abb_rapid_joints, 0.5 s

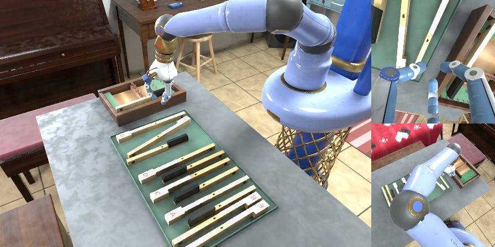R joints -22 61 -71 97 66 64 27, 540 -207 112, 12 -7 -99, -7 -100 6, 30, tips 0 -23 146, 20 11 146, -20 11 146. Torso joints 542. Base. Camera 878 526 675, -39 -65 -65, -86 52 0
MoveAbsJ [-21.6,61.0,-71.0,96.9,66.5,63.6,26.5], vmax, fine, tool0;
g_MoveTo 29.6;
Set_thumb [0.0,-22.8,146.4];
Set_index [19.7,11.5,146.5];
Set_middle [-19.8,11.2,146.3];
Set_torso [542.4];
Set_base [0.0,0.0,0.0];

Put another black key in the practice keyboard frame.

MoveAbsJ [-38.5,62.4,-71.5,96.5,64.9,66.2,43.1], vmax, fine, tool0;
Set_thumb [0.0,-22.6,146.8];
Set_index [19.8,11.3,146.4];
Set_middle [-20.0,11.2,146.2];
Set_torso [543.4];
Set_base [0.0,-0.1,0.0];
